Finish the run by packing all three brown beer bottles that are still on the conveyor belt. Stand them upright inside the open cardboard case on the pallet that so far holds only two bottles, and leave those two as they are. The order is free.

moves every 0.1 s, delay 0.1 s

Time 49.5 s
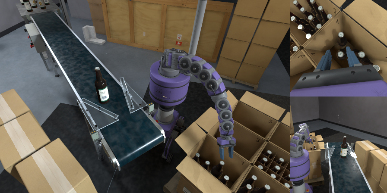C543 R627758392508583445401500484048e602663463

R478449504502504501500
R473451507502505501520
R468454509503506501500
R464457508503506501500
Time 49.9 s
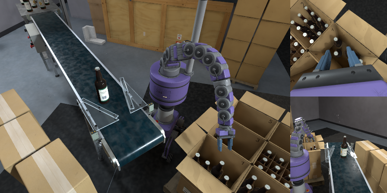C543 R617737394505584447400501491060e600640466

R461459508503507501500
R460461509503507501500
R457462510503508501500
R456464509503508501500
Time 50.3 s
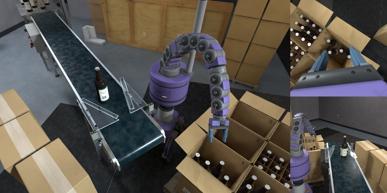C543 R600720398500586449400501501068e589623470

R456464509503508501500
R454466511503509501500
R453467511503509501500
R452469511504510501500
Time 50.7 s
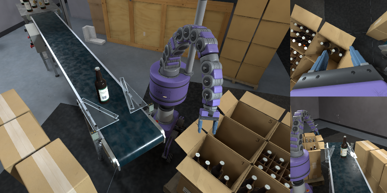C543 R584706401495588452401501511068e579613474

R452469512504510500500
R453469512503510500500
R451471514503510500500
R451472513503511500500
